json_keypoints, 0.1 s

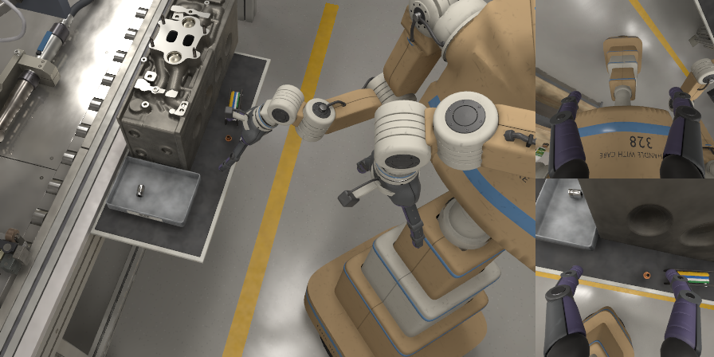R 385 -466 946, 45 -38 -81, -59 -81 5, 124, tips 0 -71 146, 0 70 147. L 313 -25 1329, -18 0 -98, 0 -100 0, 126, tips 0 75 146, 0 -74 147. Camera 681 193 2117, -25 -39 -88, -86 50 2
{"right": {"points": [331.8, -421.1, 1043.0, 427.7, -407.8, 941.7, 343.1, -524.7, 949.4], "thumb": [0.0, -70.8, 146.3], "index": [0.0, 70.2, 146.7]}, "left": {"points": [335.0, -24.7, 1447.0, 313.1, -97.6, 1328.9, 313.1, 48.5, 1329.1], "thumb": [0.0, 74.6, 146.0], "index": [0.0, -74.1, 146.5]}}

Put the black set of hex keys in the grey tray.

{"right": {"points": [297.1, -460.0, 1042.0, 391.0, -448.7, 938.8, 305.7, -564.5, 949.2], "thumb": [0.0, -71.3, 145.6], "index": [0.0, 69.6, 146.7]}, "left": {"points": [334.8, -24.5, 1447.1, 312.9, -97.3, 1329.0, 313.0, 48.8, 1329.2]}}
